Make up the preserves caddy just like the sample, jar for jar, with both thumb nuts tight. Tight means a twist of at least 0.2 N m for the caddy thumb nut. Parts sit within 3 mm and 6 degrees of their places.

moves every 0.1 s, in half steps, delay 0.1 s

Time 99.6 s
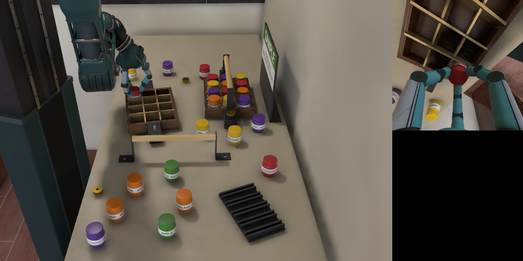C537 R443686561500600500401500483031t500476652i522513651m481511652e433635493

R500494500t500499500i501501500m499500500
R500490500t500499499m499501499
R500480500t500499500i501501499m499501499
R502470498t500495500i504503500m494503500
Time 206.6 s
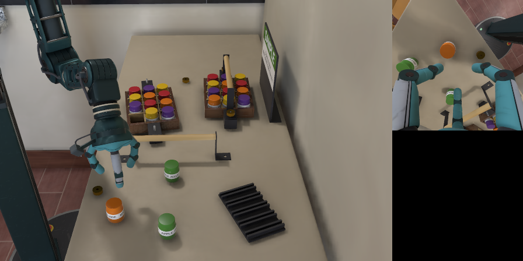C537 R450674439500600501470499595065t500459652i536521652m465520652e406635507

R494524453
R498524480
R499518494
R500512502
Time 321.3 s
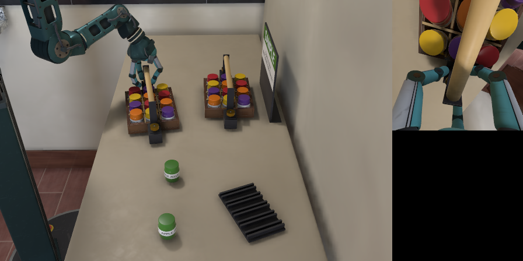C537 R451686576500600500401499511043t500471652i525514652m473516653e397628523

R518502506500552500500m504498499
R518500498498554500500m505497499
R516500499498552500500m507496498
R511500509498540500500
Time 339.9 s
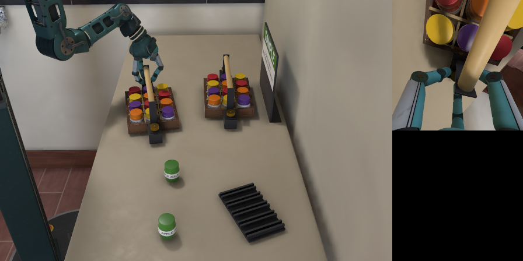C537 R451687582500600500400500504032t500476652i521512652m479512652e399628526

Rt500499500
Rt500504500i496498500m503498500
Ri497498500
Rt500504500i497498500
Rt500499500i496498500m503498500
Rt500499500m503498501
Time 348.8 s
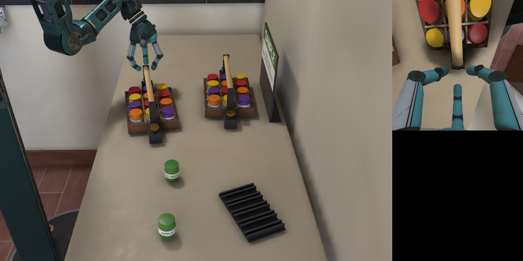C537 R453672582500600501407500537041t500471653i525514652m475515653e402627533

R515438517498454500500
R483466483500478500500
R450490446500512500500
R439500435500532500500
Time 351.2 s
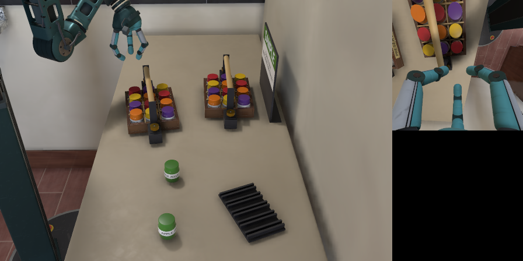C537 R442658571500600501408500539042t500471652i525514652m475515653e397628525

done
